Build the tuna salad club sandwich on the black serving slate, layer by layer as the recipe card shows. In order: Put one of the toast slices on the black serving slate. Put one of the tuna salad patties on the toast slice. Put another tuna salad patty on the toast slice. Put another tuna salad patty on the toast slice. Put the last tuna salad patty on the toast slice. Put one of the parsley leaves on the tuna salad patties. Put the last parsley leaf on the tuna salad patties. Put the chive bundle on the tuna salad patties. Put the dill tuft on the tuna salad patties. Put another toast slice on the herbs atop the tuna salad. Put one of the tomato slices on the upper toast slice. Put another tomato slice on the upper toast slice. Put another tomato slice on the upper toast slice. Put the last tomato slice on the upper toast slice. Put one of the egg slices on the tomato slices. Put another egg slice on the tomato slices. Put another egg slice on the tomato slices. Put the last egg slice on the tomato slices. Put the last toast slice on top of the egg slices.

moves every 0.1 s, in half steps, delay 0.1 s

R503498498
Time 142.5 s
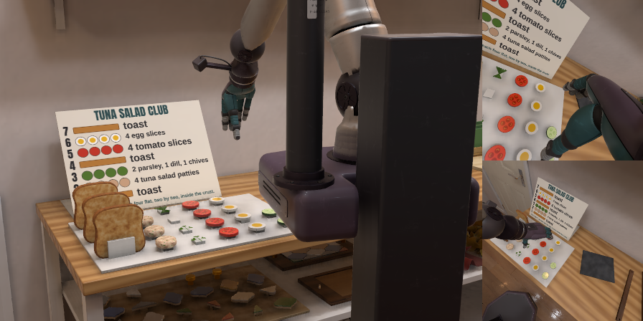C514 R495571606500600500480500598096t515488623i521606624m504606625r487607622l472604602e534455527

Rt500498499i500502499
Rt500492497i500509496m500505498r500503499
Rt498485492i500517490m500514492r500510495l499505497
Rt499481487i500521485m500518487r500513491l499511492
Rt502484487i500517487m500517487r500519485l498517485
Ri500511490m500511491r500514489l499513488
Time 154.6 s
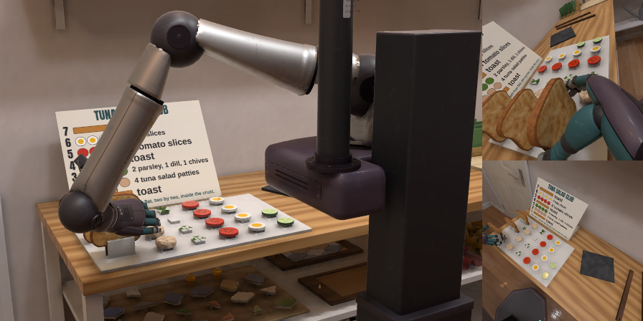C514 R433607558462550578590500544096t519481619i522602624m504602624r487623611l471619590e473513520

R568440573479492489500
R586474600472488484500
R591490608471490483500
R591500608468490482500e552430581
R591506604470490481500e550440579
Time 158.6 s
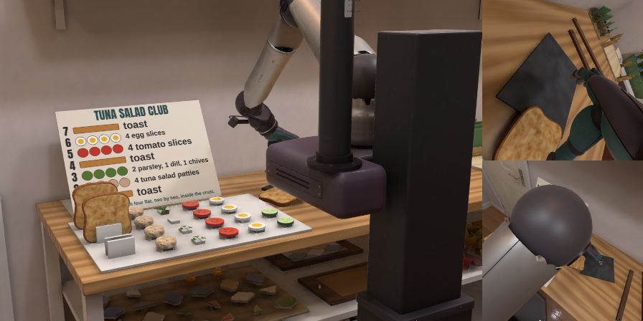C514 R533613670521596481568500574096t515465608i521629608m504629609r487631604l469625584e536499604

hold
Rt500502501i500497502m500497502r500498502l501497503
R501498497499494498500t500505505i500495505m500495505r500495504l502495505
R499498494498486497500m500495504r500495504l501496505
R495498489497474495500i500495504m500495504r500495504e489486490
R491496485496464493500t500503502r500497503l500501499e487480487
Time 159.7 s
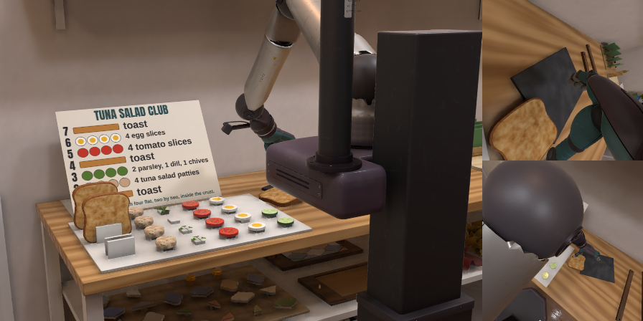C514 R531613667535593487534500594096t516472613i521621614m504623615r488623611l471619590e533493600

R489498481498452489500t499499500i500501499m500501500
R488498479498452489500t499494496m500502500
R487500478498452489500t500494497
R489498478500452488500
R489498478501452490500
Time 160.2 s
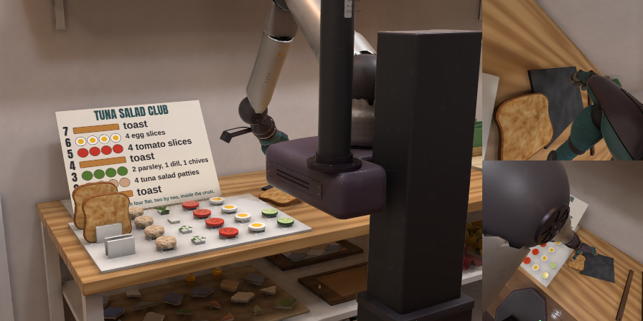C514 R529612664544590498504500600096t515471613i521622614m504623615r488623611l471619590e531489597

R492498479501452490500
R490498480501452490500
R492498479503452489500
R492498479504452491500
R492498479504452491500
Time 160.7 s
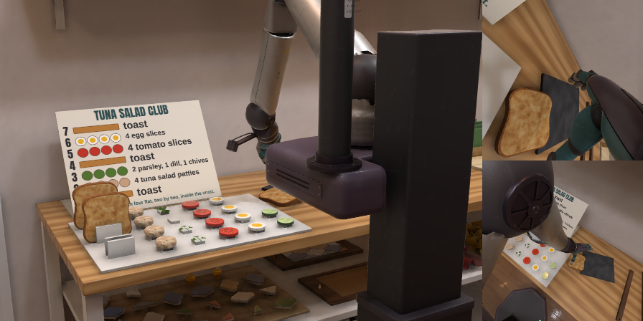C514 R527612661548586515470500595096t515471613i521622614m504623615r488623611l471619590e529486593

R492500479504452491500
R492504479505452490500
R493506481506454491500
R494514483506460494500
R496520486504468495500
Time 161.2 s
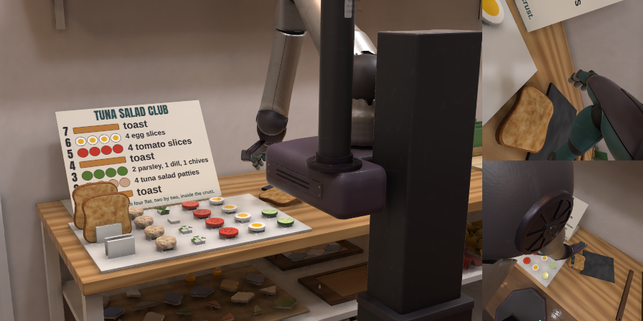C514 R525612658546582534440500580096t515471613i521622614m504623615r488623611l471619590e534485594

R497522490503480498500
R499512494502490499500
R501504497
hold
hold
R508516502
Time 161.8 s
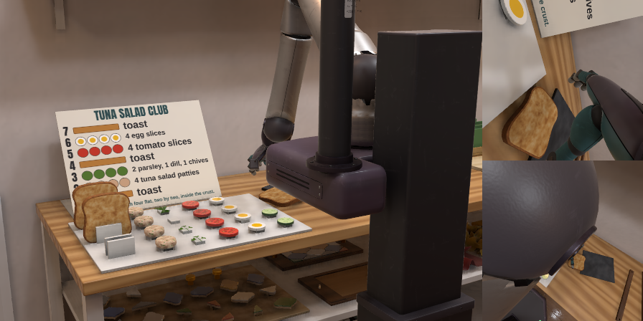C514 R524615657543581541431500572096t515471613i521622614m504623615r488623611l471619590e538487597

R513532506501498502500e518532526
R519544507e522544533
R519544507
R518540506
R515536505
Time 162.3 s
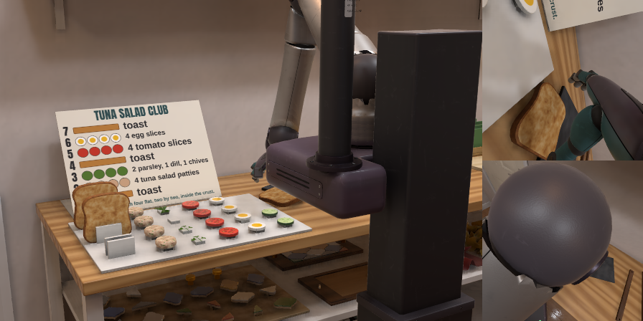C514 R527623658542581541430500572096t515471613i521622614m504623615r488623611l471619590e541494603

R511532507
R509526506
R505518504
hold
hold
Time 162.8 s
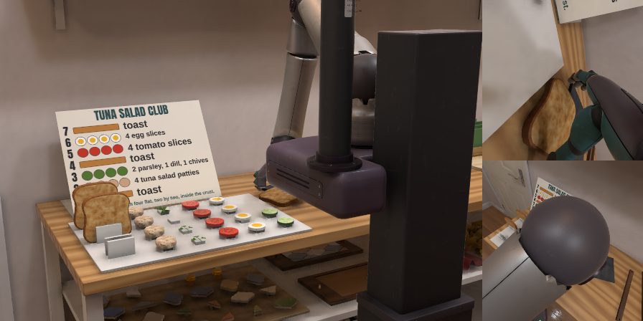C514 R528628660542581541430499572096t515471613i521622614m504623615r488623611l471619590e542499605

hold
hold
Rt504501503i501495504m500495505
Rt505511507i501494504m500491504
Rt502517508i501493504m500490504
Rt495516506i500492505m500489504
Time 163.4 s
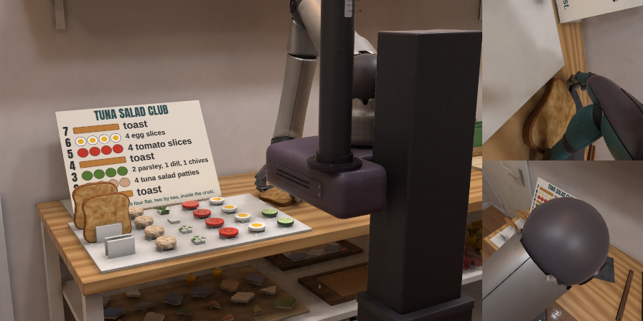C514 R528628660542581541430499572096t519477618i522617617m504616619r488623611l471619590e542499605

Rt493509503i500492504m500491504
Rt498504501i500490504m500490503
Rt504504501i500488504m500489502
Rt504505501
Rt504505501m501492501
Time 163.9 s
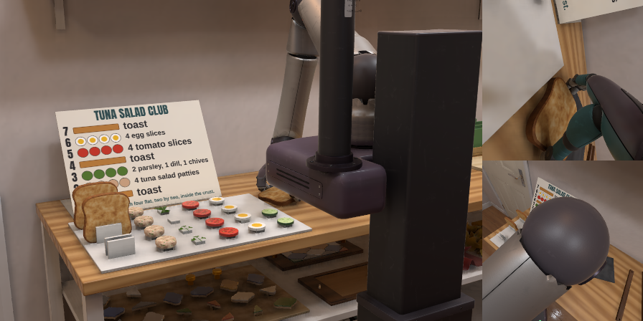C514 R528628660542581542430499572096t517483620i522608622m503607623r488623611l471619590e542499605

Ri500494502m501494501
Rt499507502m501495501
hold
hold
R502482499
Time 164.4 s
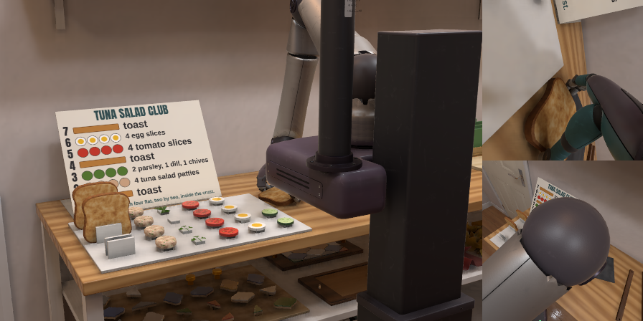C514 R528628660542581542430499572096t518482619i522607622m503606623r488623611l471619590e542499605

R502462499
R502442499
R502432496t497508502
R502434496t494508502m500494501
R502442496t493508502m500493501
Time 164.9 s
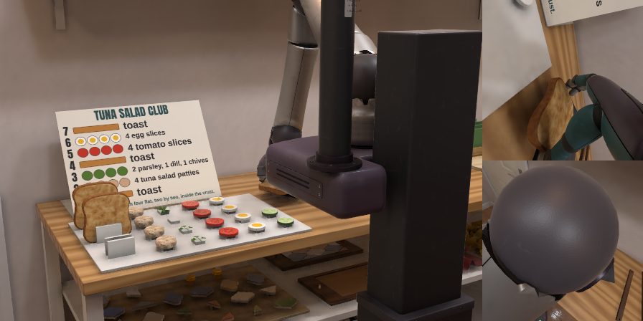C514 R528619660542581541430499572096t517482619i522607622m504604623r488623611l471619590e542492602

R502462499t496508502
R502480499499500498500t499505502m500494501
Rt504505502i499494502
hold
hold
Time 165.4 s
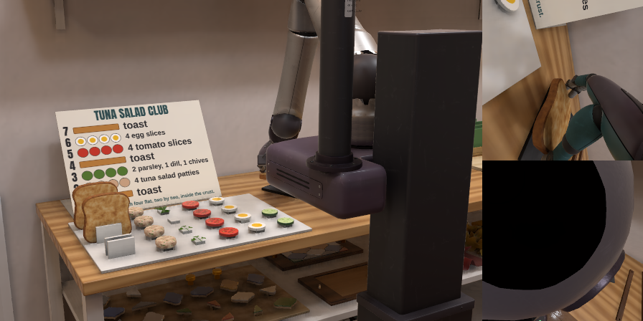C514 R528614659543581541430500572096t515481619i522606623m504599625r488623611l471619590e542486598

R503474501e510482489
R504452507501498502500
R518448529499496503500
R536466555496494505500
R556498581494492506500
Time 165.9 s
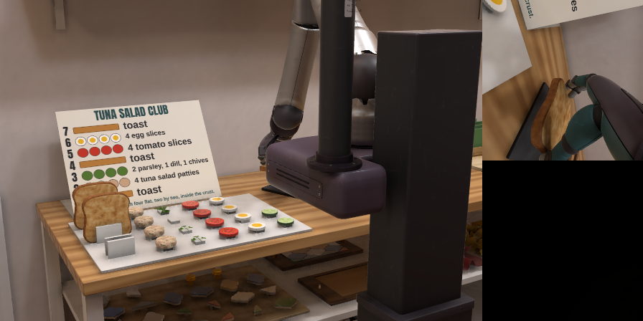C514 R529607662541581542429500571096t516482619i522606623m504599625r488623611l471619590e545482595

R567524595494490506500
R575538597492488507500
R580542594492488507500
R580540589494490506500
R575542581495492508500
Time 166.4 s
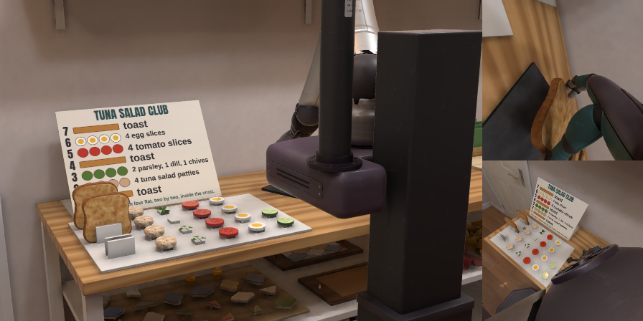C514 R543613681535585540424501565096t516482619i522606623m504599625r488623611l471619590e563490602

R556540562496494505500
R539538542498496504500
R520524521
R509512506501498502500
hold
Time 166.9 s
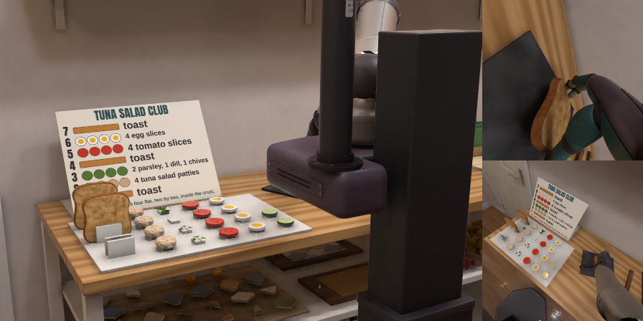C514 R552621692532587539422500563096t516482619i522606623m504599625r488623611l471619590e580505606

hold
hold
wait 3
R498498497
hold
hold
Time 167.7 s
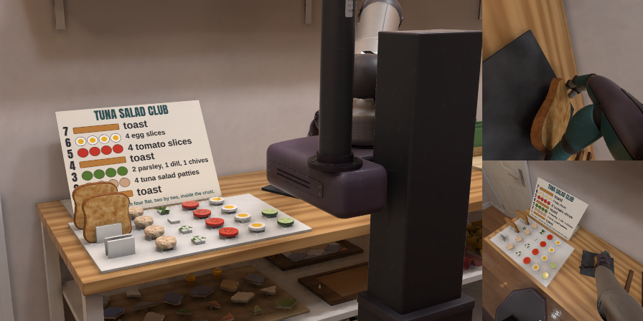C514 R552621692531587539422500562096t516482619i522606623m504599625r488623611l471619590e581505606

hold
R497508495
R494518494500502500500
R493526492
R492526495
R493522497
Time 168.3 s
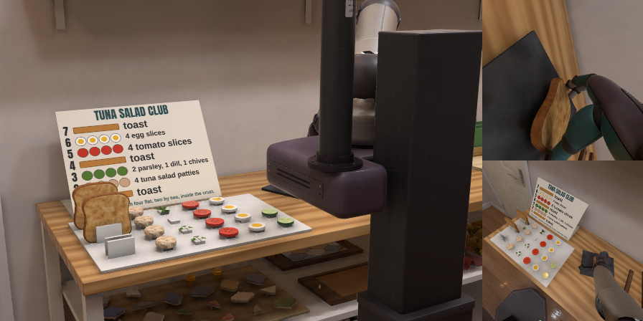C514 R552624691531587539422500563096t516482619i522606623m504599625r488623611l471619590e579507607

R496518498
R499512498
Rt498507502
Rt496507502
Rt494507502
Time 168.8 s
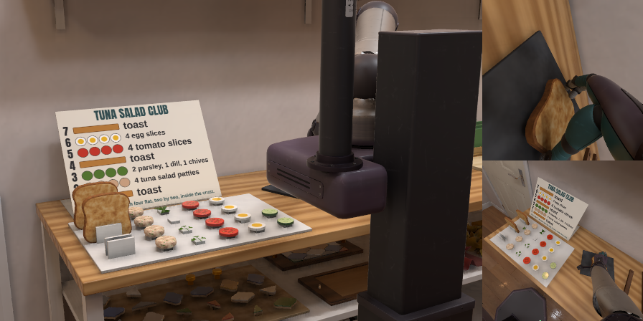C514 R551626691531586540422499563096t516481619i521606623m503598624r488623611l471619590e579509608

Rt494507502
hold
R501502497t500504501i500498500m501498500
R498496497t503500500i500501500m500499500
R498494497t501498499i500503499m500502500r500502498l499502498
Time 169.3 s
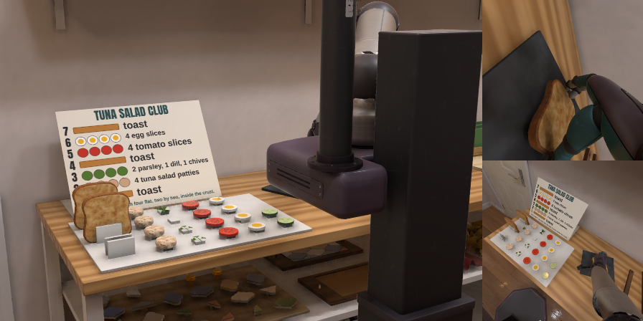C514 R551626691531586540422499563096t510481619i521605623m502599624r488623611l471619590e580509608

R495492496t501496498i500504498m500504500r500505496l499504496
R498480497t501491495i500512492m500517495r500507494l498506493
R499460498t501491495i500510494m501520492l499504495
R502442499t499497498i500507496m501515493r500500499l500500499
R503438498t502502500i500503499r500496504l501496505
